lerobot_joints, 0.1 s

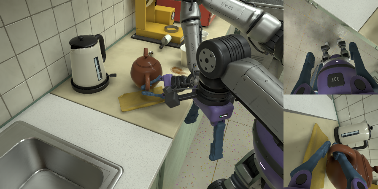R joints -57 132 6 134 2 -86 -84, 451 -430 77, 81 -47 -35, -6 -67 74, 3. L joints 99 4 -80 84 -82 101 -99, 444 -41 224, 0 0 -100, 0 -100 0, 100. Torso joints 228. Camera 687 244 623, -25 -74 -62, -95 31 0
{"right_j1.pos": -56.8, "right_j2.pos": 132.1, "right_j3.pos": 6.2, "right_j4.pos": 133.7, "right_j5.pos": 1.9, "right_j6.pos": -85.9, "right_j7.pos": -83.8, "right_grip.pos": 3, "left_j1.pos": 98.6, "left_j2.pos": 4.5, "left_j3.pos": -80.1, "left_j4.pos": 84.3, "left_j5.pos": -82.4, "left_j6.pos": 101.3, "left_j7.pos": -98.6, "left_grip.pos": 100, "t1.pos": 227.7}

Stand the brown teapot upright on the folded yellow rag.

{"right_j1.pos": -62.5, "right_j2.pos": 137.1, "right_j3.pos": 15.1, "right_j4.pos": 132.3, "right_j5.pos": 8.9, "right_j6.pos": -90.5, "right_j7.pos": -85.4, "right_grip.pos": 0, "left_j1.pos": 98.6, "left_j2.pos": 4.6, "left_j3.pos": -80.0, "left_j4.pos": 84.5, "left_j5.pos": -82.4, "left_j6.pos": 101.3, "left_j7.pos": -98.5, "left_grip.pos": 100, "t1.pos": 227.9}
